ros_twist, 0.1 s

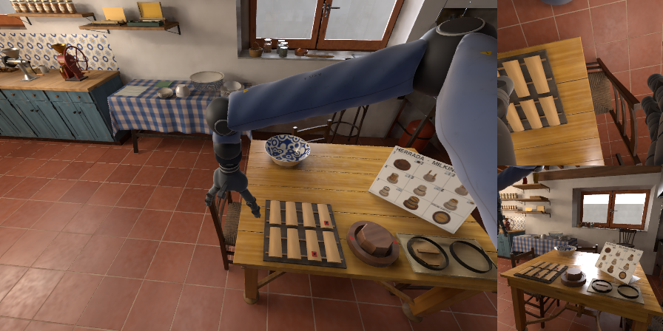R 538 240 1153, 0 0 -100, 0 100 0, 152, tips 0 -92 177, 15 90 178, -15 90 178. Base. Camera 137 29 1743, 70 26 -66, 35 -94 0

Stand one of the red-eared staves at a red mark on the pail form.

twist: {linear: {x: 0.131, y: -0.143, z: -0.099}, angular: {x: -0.01, y: -0.01, z: 0.12}}
gripper: {position: 0.137}
thumb: {thumb_x: 0.000, thumb_y: 0.036, thumb_z: 0.001}
index: {index_x: 0.000, index_y: -0.036, index_z: 0.001}
middle: {middle_x: 0.000, middle_y: -0.036, middle_z: 0.001}
cmd_vel: {linear: {x: 0.000, y: 0.000}, angular: {z: 0.00}}
